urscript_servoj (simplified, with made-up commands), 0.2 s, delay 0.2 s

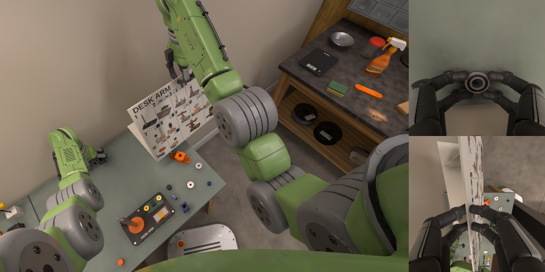R joints -17 26 78 10 118 151 -78, 581 -41 385, 0 1 -100, -85 -53 0, 0, tips 19 -19 143, 18 -7 140, -18 -6 140, -18 -18 143. L joints 26 26 5 47 153 90 61, 530 417 -3, 4 2 -100, -40 92 0, 28, tips 19 24 129, 18 -20 129, -18 -13 129, -18 15 129. Torso joints 833. Base. Camera 99 -12 862, 48 -9 -87, -19 -98 0
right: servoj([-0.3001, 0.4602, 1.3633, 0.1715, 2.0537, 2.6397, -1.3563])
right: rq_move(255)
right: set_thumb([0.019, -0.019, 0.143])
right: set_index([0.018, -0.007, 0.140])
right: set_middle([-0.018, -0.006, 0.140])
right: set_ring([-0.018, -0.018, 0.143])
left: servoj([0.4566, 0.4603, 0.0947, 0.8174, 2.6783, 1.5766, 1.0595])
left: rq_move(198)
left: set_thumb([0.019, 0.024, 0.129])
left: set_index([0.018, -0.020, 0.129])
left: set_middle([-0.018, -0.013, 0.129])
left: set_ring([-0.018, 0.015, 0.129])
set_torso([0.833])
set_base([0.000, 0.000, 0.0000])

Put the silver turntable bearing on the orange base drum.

right: servoj([-0.2998, 0.4542, 1.3739, 0.1707, 2.0519, 2.6427, -1.3588])
right: set_thumb([0.019, 0.001, 0.134])
right: set_index([0.017, -0.030, 0.121])
right: set_middle([-0.019, -0.032, 0.118])
right: set_ring([-0.019, 0.017, 0.123])
left: servoj([0.4568, 0.4097, 0.1402, 0.8807, 2.6527, 1.6504, 1.0293])
left: rq_move(228)
left: set_thumb([0.019, 0.016, 0.126])
left: set_index([0.018, -0.009, 0.124])
left: set_middle([-0.018, -0.005, 0.124])
left: set_ring([-0.018, 0.005, 0.124])
set_base([0.000, 0.000, -0.0002])
